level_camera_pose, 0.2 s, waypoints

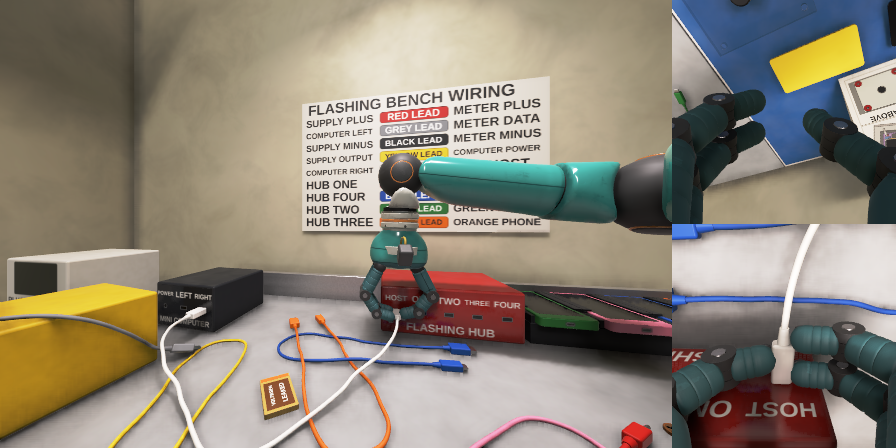R 98 156 367, -3 100 1, -99 -3 10, 8, tips 0 -14 129, 12 12 130, -12 11 130. L -495 -45 -59, -16 98 13, -62 0 -78, 24, tips 0 21 146, 12 -20 147, -12 -20 147. Base. Head -25 0. Camera 190, 0 0 100, 100 0 0
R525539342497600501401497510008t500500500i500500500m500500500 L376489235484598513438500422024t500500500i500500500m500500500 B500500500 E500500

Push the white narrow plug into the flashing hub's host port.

R524539342497600502401497511006t500499500i500501500 Lt500499500i500500499
